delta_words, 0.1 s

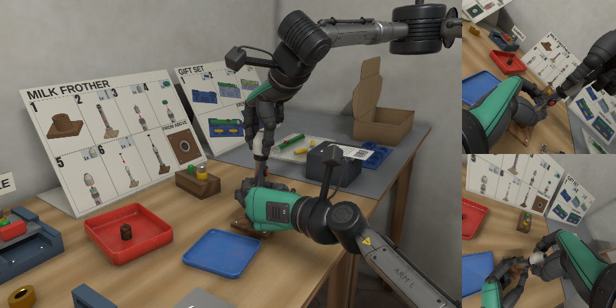R 51 212 633, -1 100 1, -37 -1 93, 24, tips 15 26 124, 24 64 125, 7 66 125, -10 43 56, -22 41 51. L 48 293 626, -6 18 98, 100 0 6, 17, tips 15 -28 124, 24 -60 126, 7 -61 125, -10 -43 56, -22 -41 51. Base. Camera 383, -1 34 94, 100 2 0

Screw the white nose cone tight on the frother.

R down 1 cw 8 close 15t502519494i498491497m500491497r500500500l500500500 L left 1 tipaway 0 close 15t504480494i497512495m499506498r500501500l501501501
